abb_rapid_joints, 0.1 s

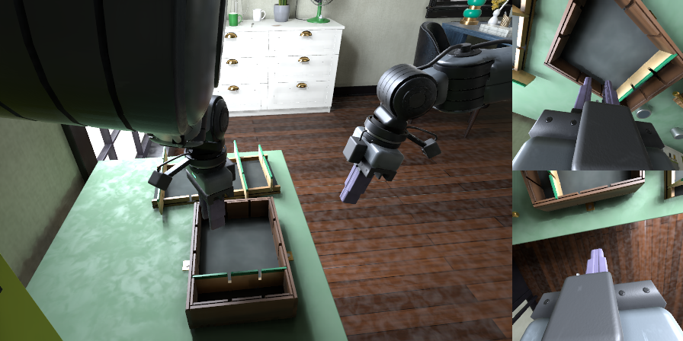R joints -8 22 -65 102 -18 -64 -6, 125 29 148, 0 25 -97, 100 0 0, 0. L joints -42 9 4 105 -20 -62 -44, 141 289 108, 0 0 -100, -90 -44 0, 24. Torso joints 693. Camera -300 254 518, 82 -9 -57, -11 -99 0
T_ROB_R: MoveAbsJ [-7.9,22.2,-64.8,101.9,-18.2,-63.8,-5.8], vmax, fine, tool0;
T_ROB_R: g_MoveTo 0.0;
T_ROB_L: MoveAbsJ [-42.4,8.6,4.3,105.4,-19.9,-61.7,-43.9], vmax, fine, tool0;
T_ROB_L: g_MoveTo 23.9;
Set_torso [693.2];

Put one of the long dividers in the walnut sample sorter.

T_ROB_R: MoveAbsJ [-7.9,22.2,-64.7,101.9,-18.2,-63.8,-5.8], vmax, fine, tool0;
T_ROB_L: MoveAbsJ [-37.3,4.3,10.5,103.1,-23.5,-64.8,-40.0], vmax, fine, tool0;
